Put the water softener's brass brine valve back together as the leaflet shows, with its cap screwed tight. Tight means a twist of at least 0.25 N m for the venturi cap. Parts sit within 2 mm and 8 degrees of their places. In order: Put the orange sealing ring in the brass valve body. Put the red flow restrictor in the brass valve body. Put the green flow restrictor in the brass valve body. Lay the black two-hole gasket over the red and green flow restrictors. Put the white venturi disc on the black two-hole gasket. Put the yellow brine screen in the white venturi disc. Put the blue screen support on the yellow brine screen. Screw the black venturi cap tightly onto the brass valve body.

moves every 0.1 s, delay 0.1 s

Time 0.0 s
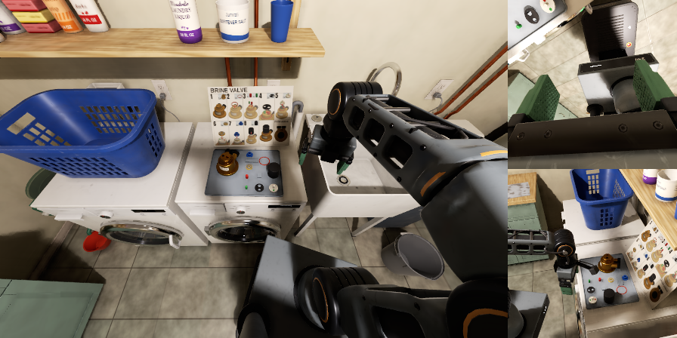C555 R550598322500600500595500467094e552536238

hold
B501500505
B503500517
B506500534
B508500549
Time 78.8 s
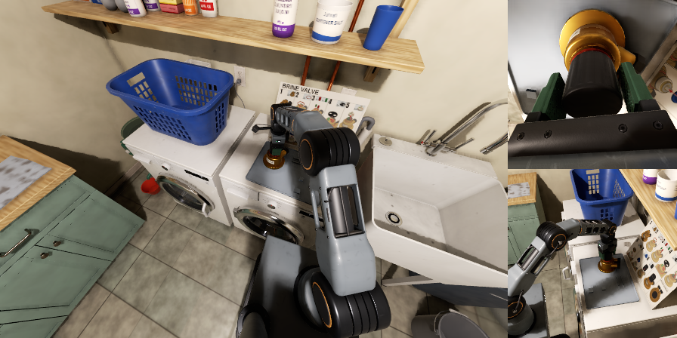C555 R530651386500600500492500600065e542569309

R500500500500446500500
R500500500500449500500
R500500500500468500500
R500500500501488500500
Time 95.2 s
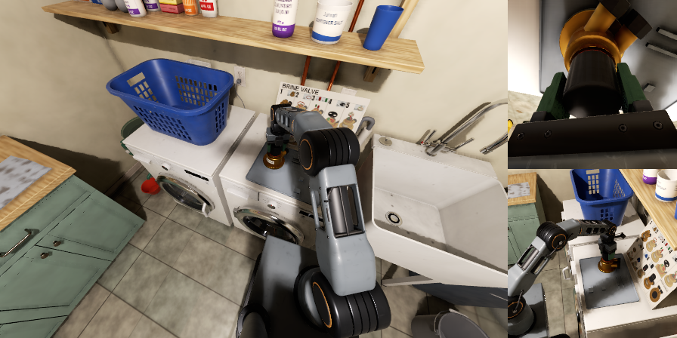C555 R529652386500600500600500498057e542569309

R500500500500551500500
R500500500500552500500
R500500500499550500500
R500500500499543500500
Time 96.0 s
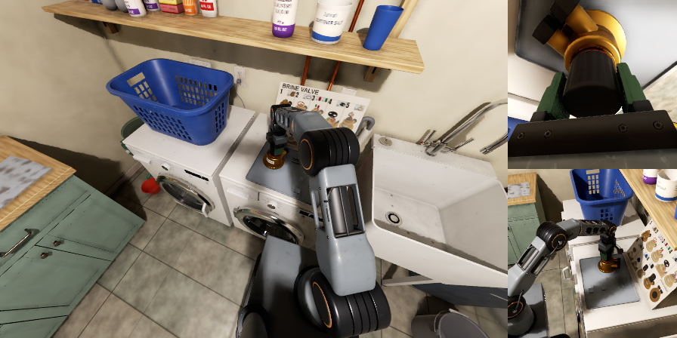C555 R529652387500600500525500403057e542569309

R500500500499514500500
R500500501499514500500
R500500501499513500500
R500500501499513500500
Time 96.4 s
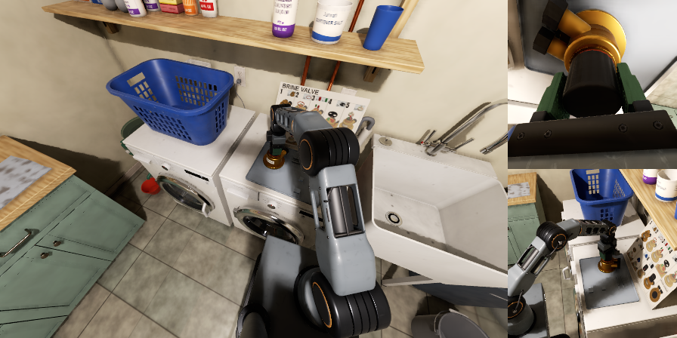C555 R529652387500600500504500400057e542569309

R500500501500513500500
R500500501500514500500
R500500500500514500500
R500500501499514500500
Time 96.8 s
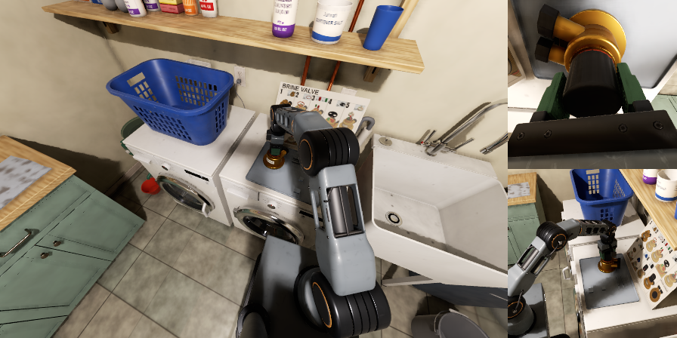C555 R529652387500600500484500401057e542569309

R500500500500498500500
hold
hold
hold
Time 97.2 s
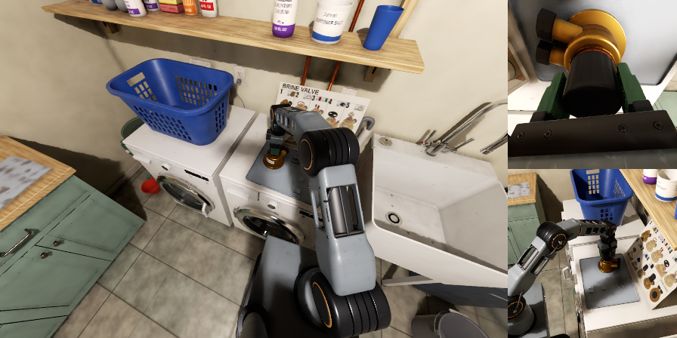C555 R529652387500600500480500402057e542569309

hold
R500500500500498500515
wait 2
R500500500500499500500
hold
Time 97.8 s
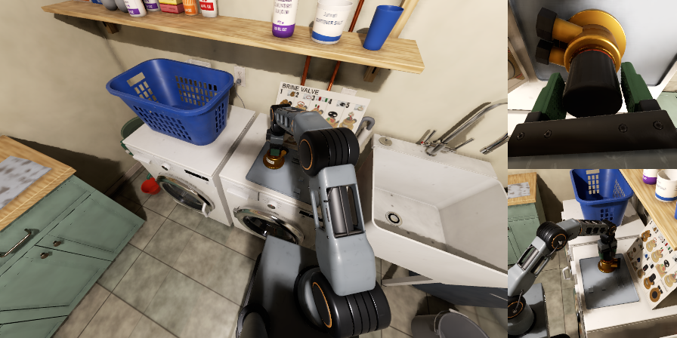C555 R529652387500600500481500402070e542569309

hold
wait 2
R501493500
R501483500
R501469498
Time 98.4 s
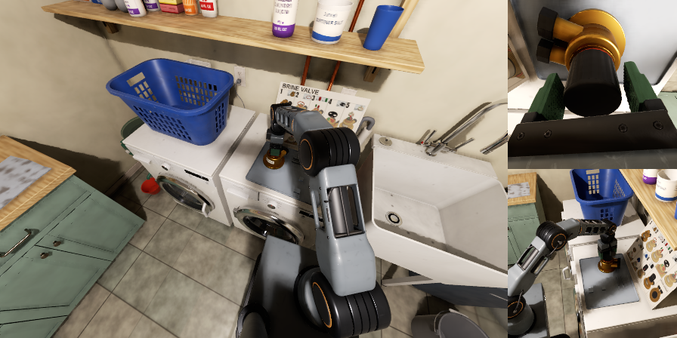C555 R530650387500600500482500402072e542569308

R501460494
R502457490
R503459485
R503464477
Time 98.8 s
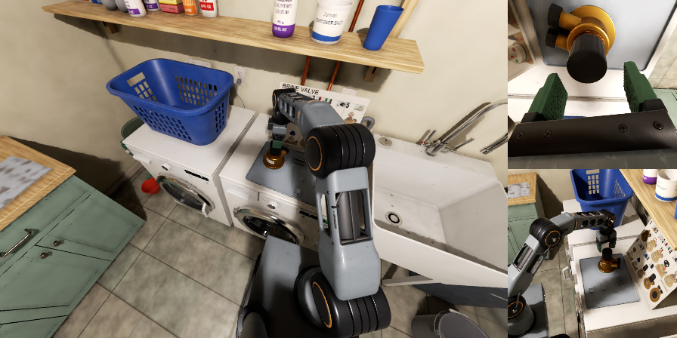C555 R530633384500600501482501402072e543562303

R504470469
R504479465
R504487465
R503496474
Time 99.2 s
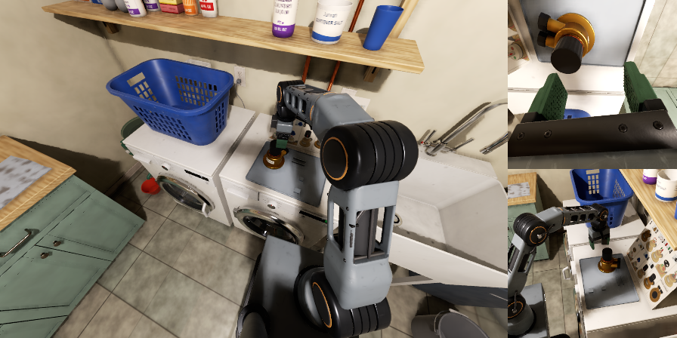C555 R532622370500600501482501402072e544550291

R502501484
R501503494
R500501498
hold
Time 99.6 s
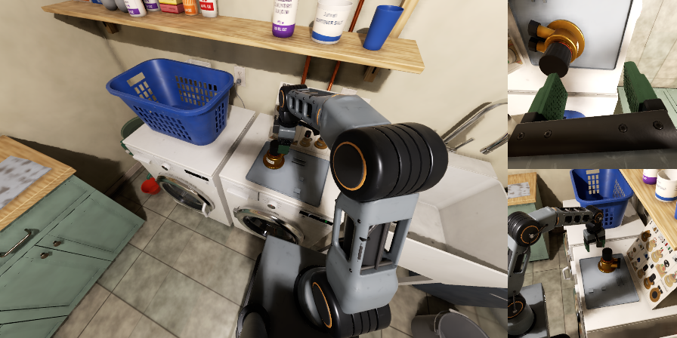C555 R532622364500600500482500402072e545546284

hold
hold
hold
hold
